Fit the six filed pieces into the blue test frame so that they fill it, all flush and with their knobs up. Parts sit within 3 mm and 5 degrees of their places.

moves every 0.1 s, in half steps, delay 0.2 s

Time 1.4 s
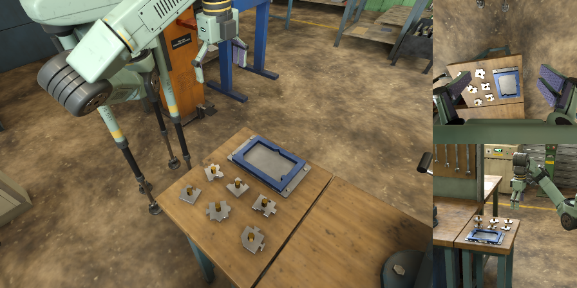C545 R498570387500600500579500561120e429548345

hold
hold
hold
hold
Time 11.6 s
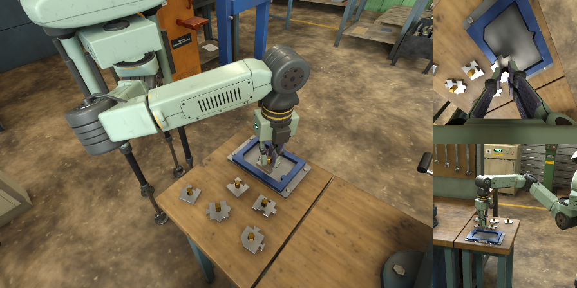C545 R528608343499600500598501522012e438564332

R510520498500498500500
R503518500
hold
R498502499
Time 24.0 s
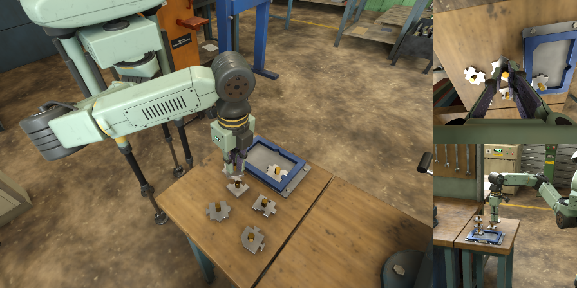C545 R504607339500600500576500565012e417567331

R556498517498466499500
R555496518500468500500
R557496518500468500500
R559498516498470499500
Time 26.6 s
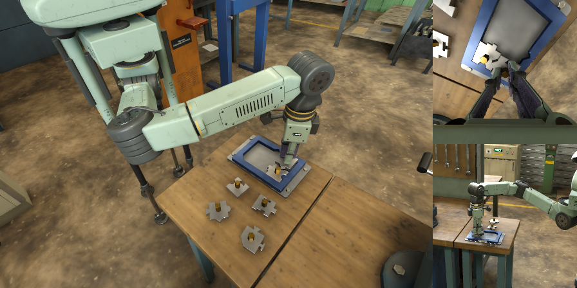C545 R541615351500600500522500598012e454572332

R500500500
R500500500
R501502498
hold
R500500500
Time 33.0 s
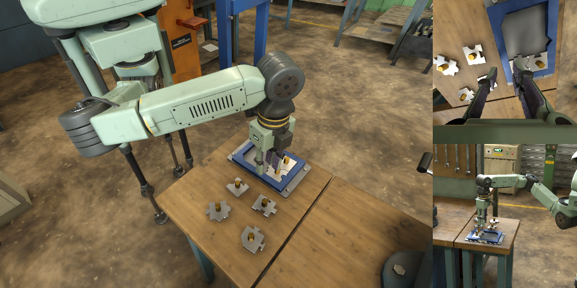C545 R523609338501600500587499550031e435565331

R474500481500536500500
R471500482500534500500
R473500483500536500500
R475500483500536500500
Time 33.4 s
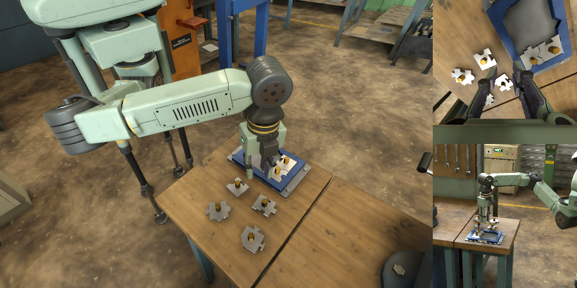C545 R517609334500600500597500524030e429563332

R474500481500536500500
R472500480500536500500
R472500480500536500500
R474500481500536500500
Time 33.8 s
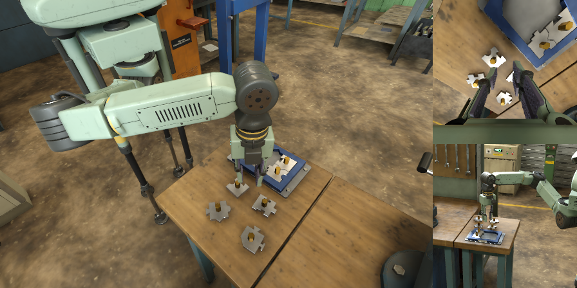C545 R511609330501600500600499497030e422562332

R473500483500536500500
R471502482500536500500
R471502482502536501500
R472500480502536501500
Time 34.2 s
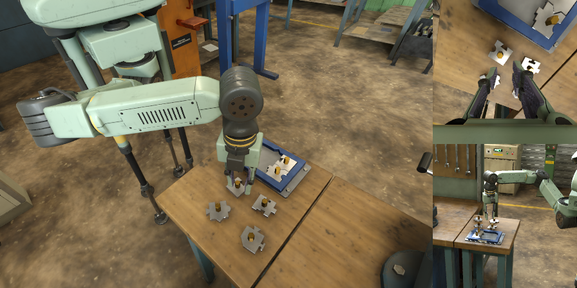C545 R505609326501600500595499469031e416560334

R474500481499534502500
R471502482499536502500
R473508483500536500500e475506503
R474512481500536500500e475524496
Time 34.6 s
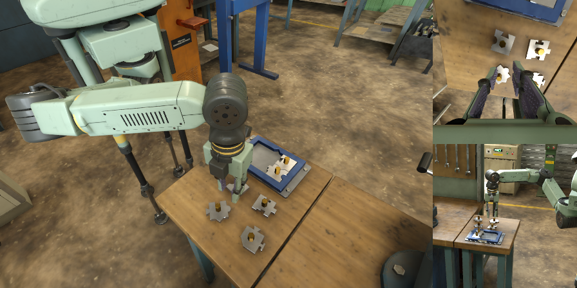C545 R499609322500600500584500445030e411558336

R477516484500532500500
R481518485500526500500
R488512490500518500500
R491508492500512500500
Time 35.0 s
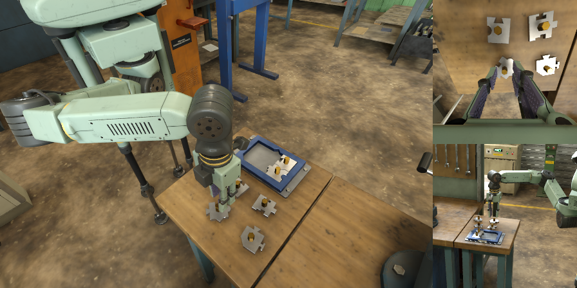C545 R494612318500600500567500426030e406561336

R495506496500506500500
hold
R500502500
hold
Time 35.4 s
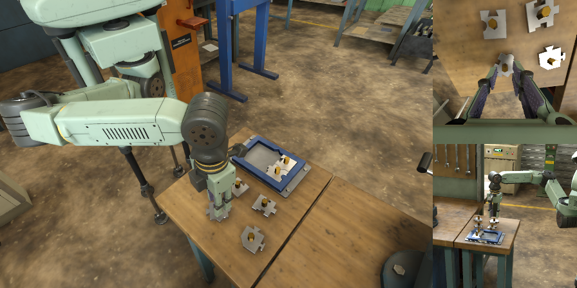C545 R492614317500600500561500421030e404562336

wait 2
R500508500
R499516502
R499522502
R499520502
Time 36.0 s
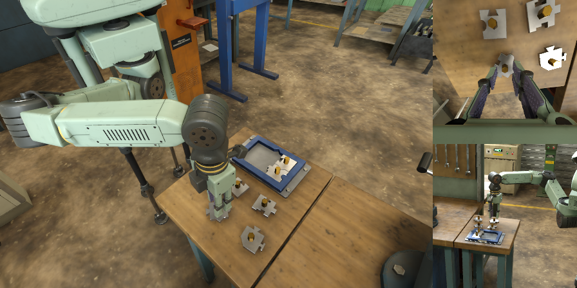C545 R492615317500600500561500421031e404562336

R500516500
R500512500
R500508500
hold
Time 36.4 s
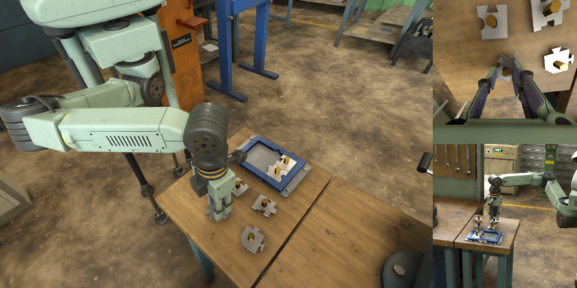C545 R492619317500600500561500421031e403564335

hold
R500500500
hold
hold
R500500500500500500476
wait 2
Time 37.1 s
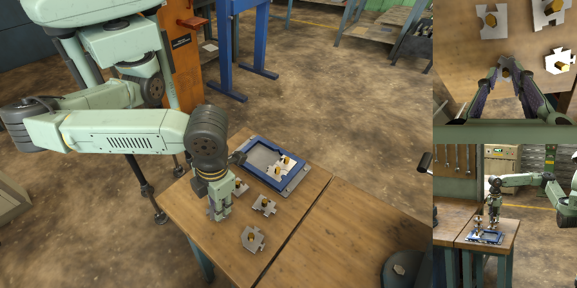C545 R492620317500600500561500421030e403564335

hold
hold
hold
hold
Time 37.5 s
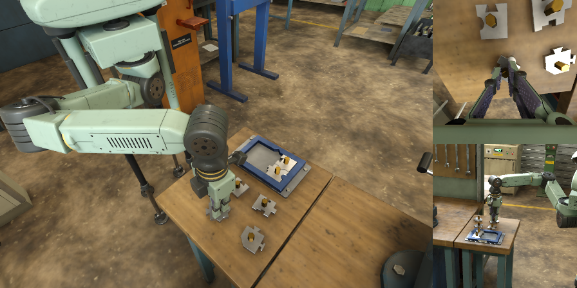C545 R492620317500600500561500421013e403564335

hold
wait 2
R500492500
R502484501
R503470500
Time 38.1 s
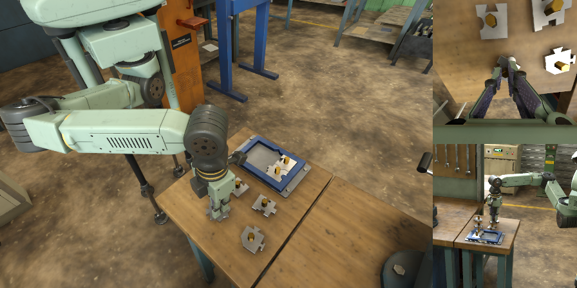C545 R492620317500600500561500421012e403564335

R504458501500498500500
R511456512500488500500
R519462521500476500500
R524474527500468500500
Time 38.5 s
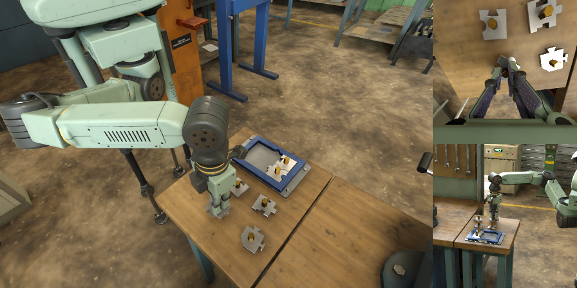C545 R492614317500600500561500421012e404562336

R526484529500464500500
R524490527500464500500
R520496524500466500500
R519498521500466500500
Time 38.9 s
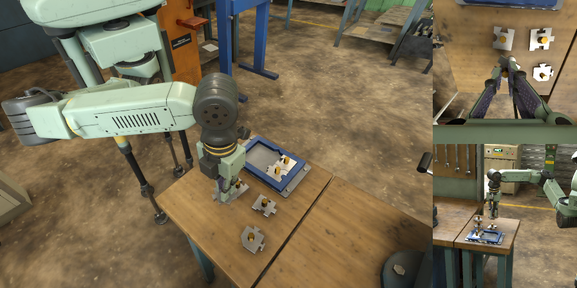C545 R497608323500600500577500437012e409560335

R518498519500468500500
R518496519500468500500
R517496517500468500500
R519496518500468500500
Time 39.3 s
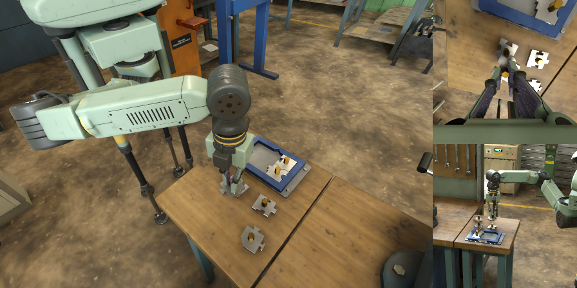C545 R501608328500600500591500459012e413562334

R519496518500468500500
R517498517500468500500
R517498517500468500500
R517498517500466500500
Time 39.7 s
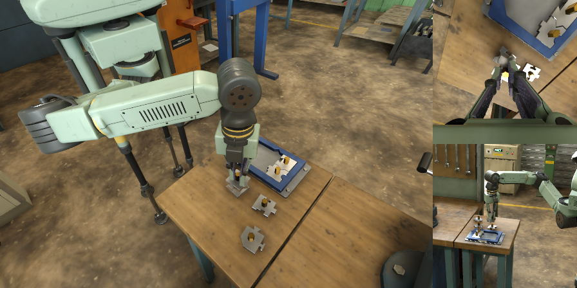C545 R505607331500600500598500482012e417563333

R516498515500466500500
R516500515500468500500
R516500515500468500500
R516498515500468500500
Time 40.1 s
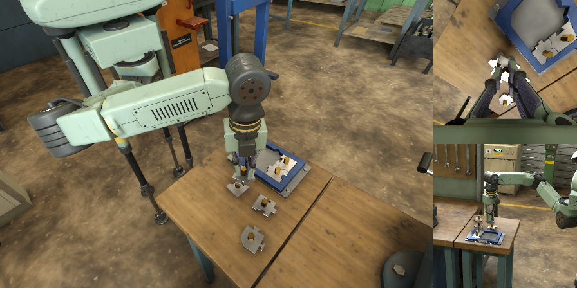C545 R509607335500600500600500507012e421565331

R516498515501468498500
R517498517501468498500
R517498517500466500500
R517498517500468500500
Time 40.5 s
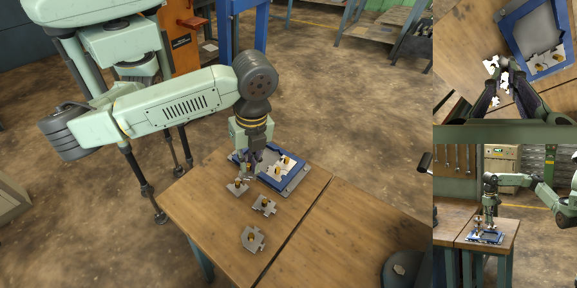C545 R513607338500600500595500531012e425566331

R516498518500468500500
R516498518500468500500
R516498518500468500500e517486504
R519498518500468500500e514472508
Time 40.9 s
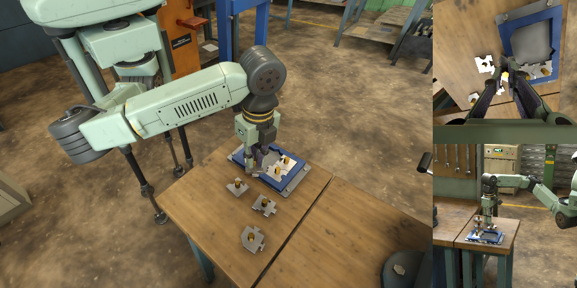C545 R516607342500600500584500554012e430568330

R521496519500468500500
R519498521500468500500
R519500521500468500500
R522498523500468500500
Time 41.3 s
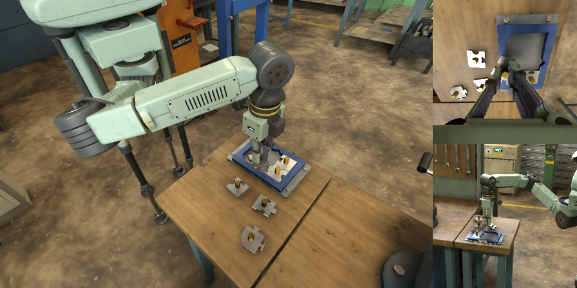C545 R521607346500600500569500573012e434565331

R524498524500468500500
R524500524501468498500
R526502526501468498500
R530506532498468499500
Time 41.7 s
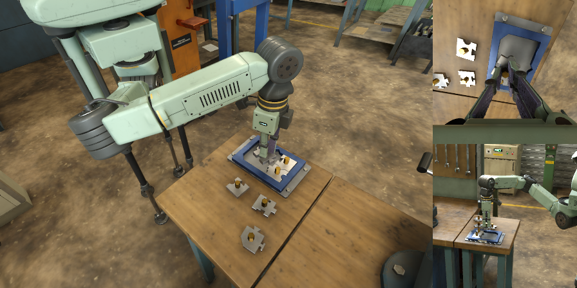C545 R525607351500600500548500588012e440566331

R534514535498470499500
R521518522500480500500
R508518506
R500516500
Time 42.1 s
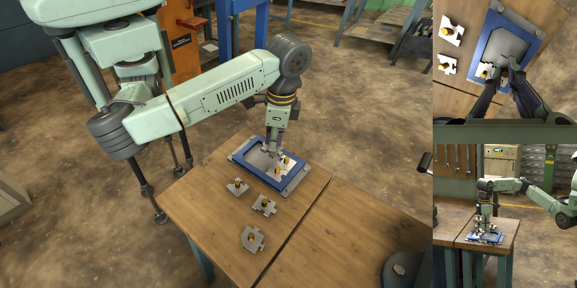C545 R532609358500600500526500597012e448568332

R498514499
R498512499
R498508499
hold
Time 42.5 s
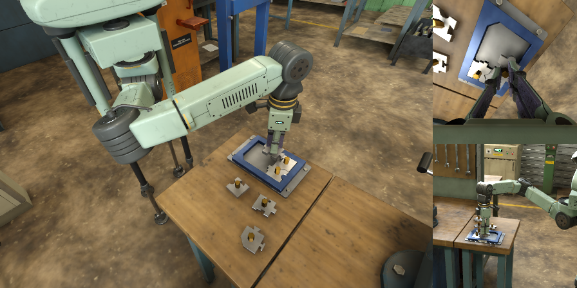C545 R533613359500600500523500597012e448570331

R499500502
hold
hold
hold
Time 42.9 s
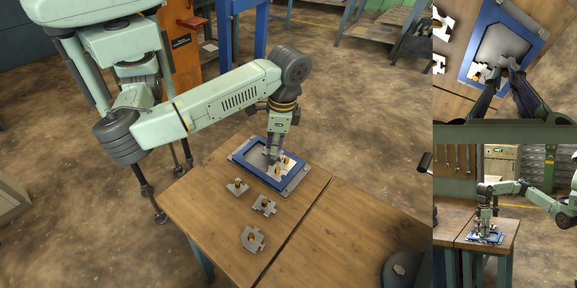C545 R532614359500600500523500597012e448571331

R500500500
hold
R500502500
hold
R500502500
R500502500
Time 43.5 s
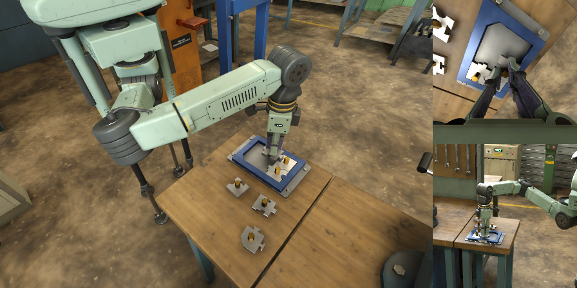C545 R532614359500600500523500597012e448571331

R500502500
hold
hold
R500500500
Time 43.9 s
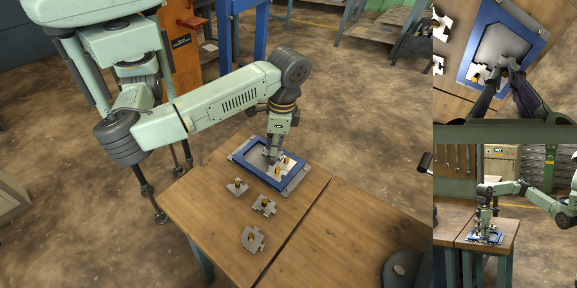C545 R532615359500600500523500597012e448572331

hold
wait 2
R500500500
R500502500
R500506500
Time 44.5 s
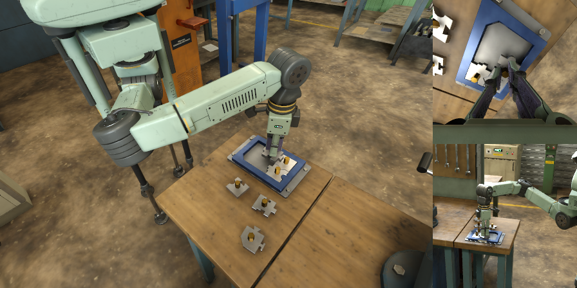C545 R532615359500600500523500597012e448572331

R500506500
R500504500
R500504500
R502504501
